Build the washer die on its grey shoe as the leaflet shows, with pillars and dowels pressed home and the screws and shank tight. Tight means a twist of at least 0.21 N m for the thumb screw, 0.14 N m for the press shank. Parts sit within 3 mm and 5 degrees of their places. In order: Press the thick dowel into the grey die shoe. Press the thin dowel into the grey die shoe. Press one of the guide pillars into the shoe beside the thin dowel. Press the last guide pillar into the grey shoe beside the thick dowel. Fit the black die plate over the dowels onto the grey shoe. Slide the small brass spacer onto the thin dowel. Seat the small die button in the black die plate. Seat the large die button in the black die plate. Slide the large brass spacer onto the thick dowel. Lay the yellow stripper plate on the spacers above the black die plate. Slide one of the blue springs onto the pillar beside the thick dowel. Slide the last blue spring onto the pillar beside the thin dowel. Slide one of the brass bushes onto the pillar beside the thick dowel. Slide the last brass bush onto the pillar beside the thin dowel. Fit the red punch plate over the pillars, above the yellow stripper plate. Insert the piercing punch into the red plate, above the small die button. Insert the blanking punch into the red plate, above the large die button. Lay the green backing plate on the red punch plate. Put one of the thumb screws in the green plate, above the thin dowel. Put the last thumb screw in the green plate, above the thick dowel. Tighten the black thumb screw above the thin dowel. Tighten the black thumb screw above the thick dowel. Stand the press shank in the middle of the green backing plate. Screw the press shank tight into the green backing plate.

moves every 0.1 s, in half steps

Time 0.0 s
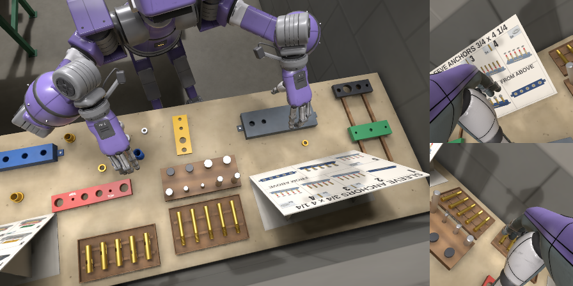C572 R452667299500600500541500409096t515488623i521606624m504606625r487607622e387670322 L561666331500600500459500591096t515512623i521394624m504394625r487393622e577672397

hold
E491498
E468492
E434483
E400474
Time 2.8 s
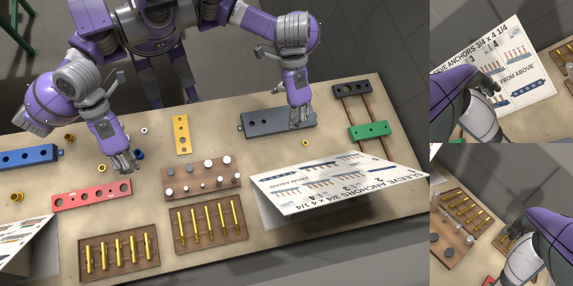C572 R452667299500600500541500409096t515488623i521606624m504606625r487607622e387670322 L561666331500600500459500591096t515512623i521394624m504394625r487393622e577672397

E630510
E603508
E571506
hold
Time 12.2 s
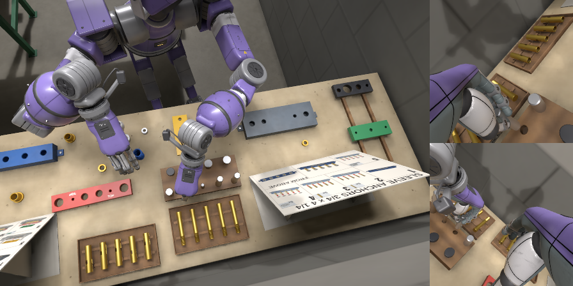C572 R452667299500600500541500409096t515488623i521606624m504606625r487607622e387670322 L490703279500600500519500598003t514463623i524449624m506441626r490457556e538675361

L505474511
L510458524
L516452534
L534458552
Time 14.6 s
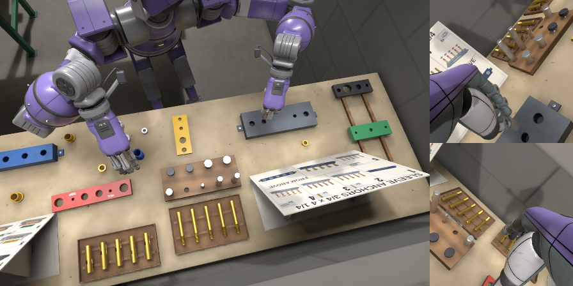C572 R452667300500600500541500409096t515488623i521606624m504606625r487607622e388670322 L557699344506600494519505598003t516462623i523448624m505442626r490457556e585678435

L511540507
L509538504
L507530503t503471486m499525484
L504516502499500498500
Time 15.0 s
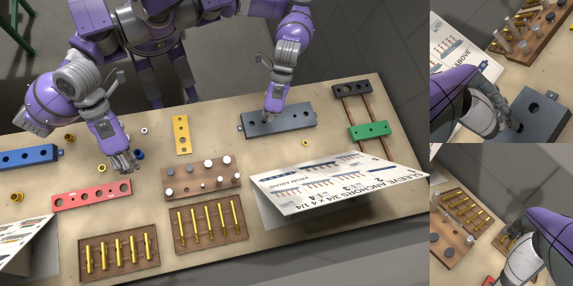C572 R452667299500600500541500409096t515488623i521606624m504606625r487607622e388670322 L559706345506600494519505598003t516463623i523448624m505442626r490457556e585679439

Lm499524485
hold
hold
L501500497501500502500
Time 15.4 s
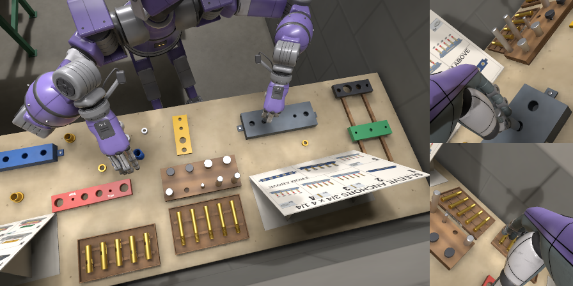C572 R452667299500600500541500409096t515488623i521606624m504606625r487607622e388670322 L559707345506600493519505598003t515463623i523448624m506441626r490457556e585679440

L501502497499500503500
L502504499500500504500
L502504499500500504500
L501504497
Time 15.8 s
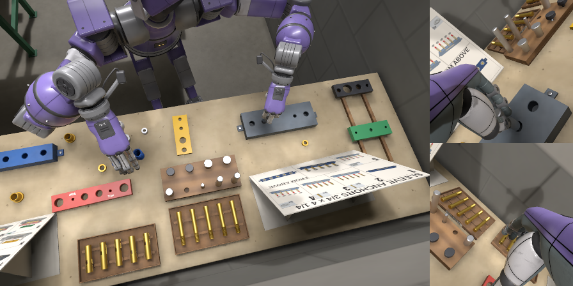C572 R452667300500600500541500409096t515488623i521606624m504606625r487607622e388670322 L559708344504600494519505598003t515463623i523448624m506441626r490457556e585679440

L501504497499500503500
L500502500499500503500
L500500500i497511495
L500500500
hold
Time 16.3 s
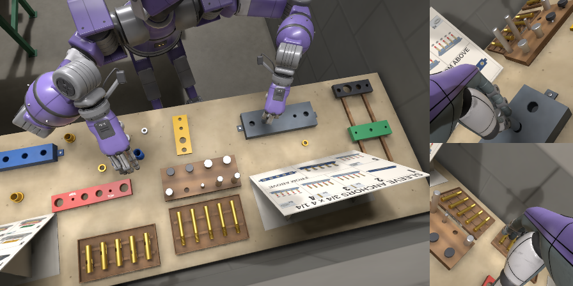C572 R452667299500600500541500409096t515488623i521606624m504606625r487607622e388670322 L559708344502600493519506598003t515463623i523448624m506441626r490457556e585679440

hold
L500504500
L501510502
L499514503
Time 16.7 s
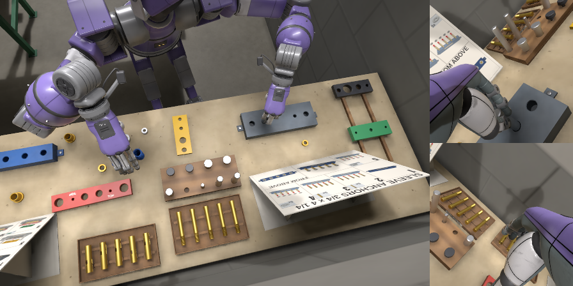C572 R452667299500600500541500409096t515488623i521606624m504606625r487607622e388670322 L560710344502600494519506598003t515463623i523448624m506441626r490457556e585680440

L498512501
L500512500
L500512500e500494504
L500514500
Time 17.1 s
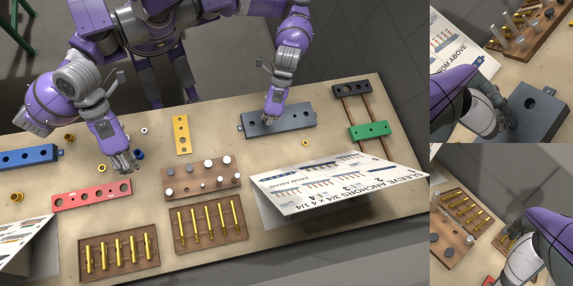C572 R452667300500600500541500409096t515488623i521606624m504606625r487607622e388670322 L559712344502600493519506598003t515463623i523448624m506441626r490457556e585680441

L500516500
hold
Lt503472487i498510496m498525484
hold
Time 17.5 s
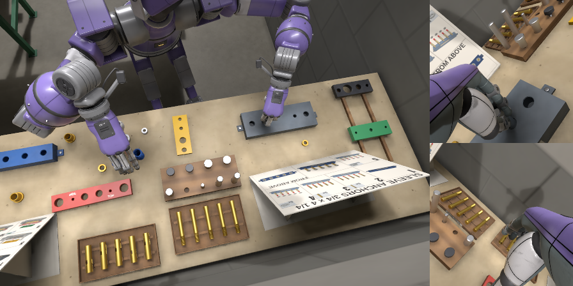C572 R452667300500600500541500409096t515488623i521606624m504606625r487607622e388670322 L559713344502600493519506598003t515463623i523448624m506441626r490457556e585679441

hold
L500508500
L500512500
L500516500
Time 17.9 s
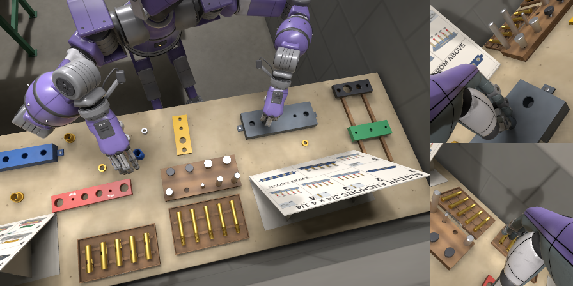C572 R452667300500600500541500409096t515488623i521606624m504606625r487607622e388670322 L559713344502600493519507598003t516463623i524449624m506442626r490457556e585679441

L501518502
L501520502
L501522502
L501518502
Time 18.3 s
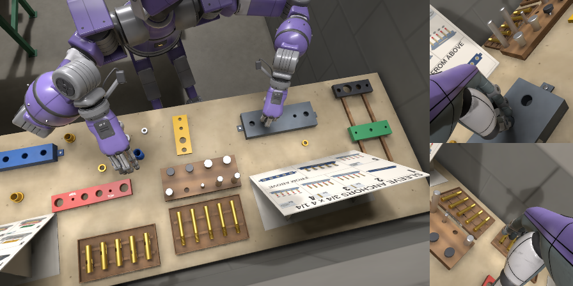C572 R452667300500600500541500409096t515488623i521606624m504606625r487607622e388670322 L559715344502600493519507598003t516463623i524449624m506442626r490457556e585680442

hold
hold
L501518502
L501522502
L503524501
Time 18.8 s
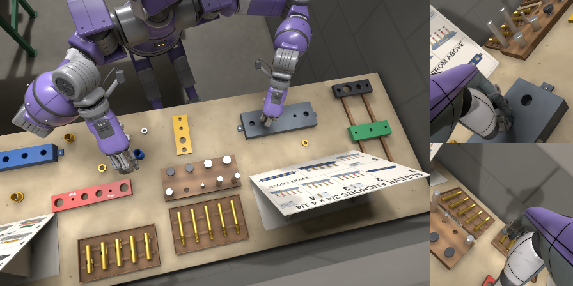C572 R452667300500600500541500409096t515488623i521606624m504606625r487607622e388670322 L559715344502600492519507598003t516463623i524449624m506442626r490457556e585680442

L503528501t504469485i496512494m499520491
hold
hold
hold
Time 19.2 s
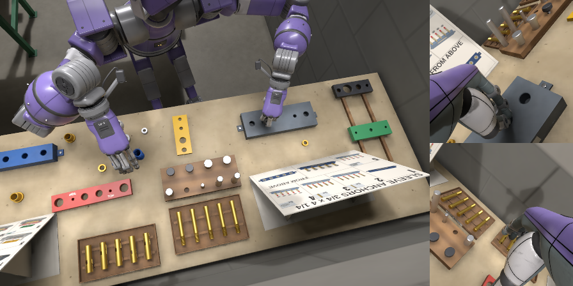C572 R452666300500600500541500409096t515488623i521606624m504606625r487607622e388670322 L559716345503600492519507598000t516460622i523453623m502441626r490457556e585680442

hold
L502514496t503475488i497507496m503518490
L502508496t502481492i498504498m503515492
L502502496t501485494i499502499m503514493
L502498496t501489496i499501500m502514494
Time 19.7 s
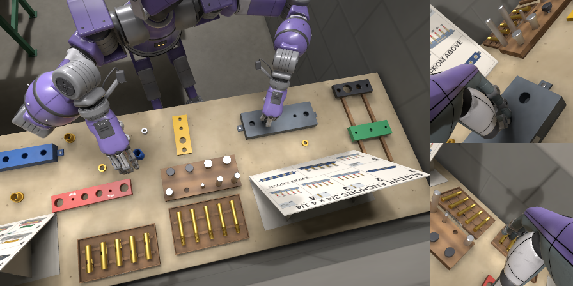C572 R452667300500600500541500409096t515488623i521606624m504606625r487607622e388670322 L560716345502600493519506598000t516459622i523452623m504439627r490457556e585680442

L500492496t501491497i499500500
L500486496t501492498m501513495
Lt501493498i500499500
Lt501493498
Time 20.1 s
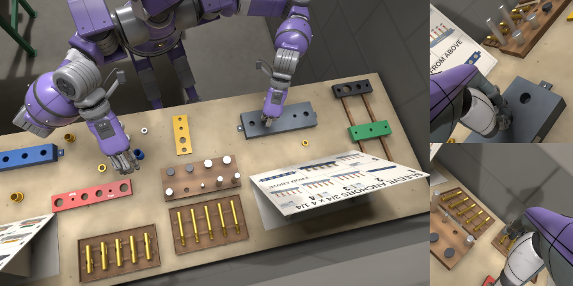C572 R452667299500600500541500409096t515488623i521606624m504606625r487607622e388670322 L560715345502600494519505598001t516460623i523451623m505438628r490457556e585680442

Lt501494498m501513494
Li499499500
Lt500496498i500499500m500510496
L498494497t500498500m500503499
L499498498t500501500m500499500
Lt500501500i500498500m500498500
L499498498t500502500i500497501m500498500
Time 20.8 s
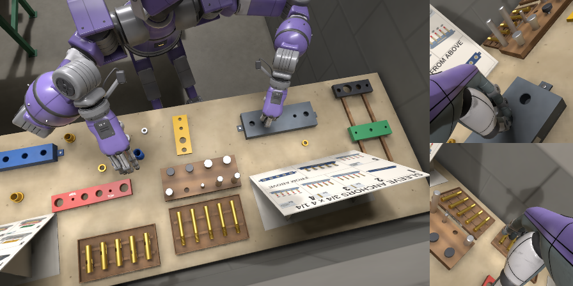C572 R452667300500600500541500409096t515488623i521606624m504606625r487607622e388670322 L559715345502600494519506598005t516462623i523451623m505435628r490457556e585680442

Lt500502500i501496501m500498500
Lt500506500i501490501m500496499r500501502
Lt500512501i501483501m501493498r500501505
Lt500513501i501480501m501493498r500502506
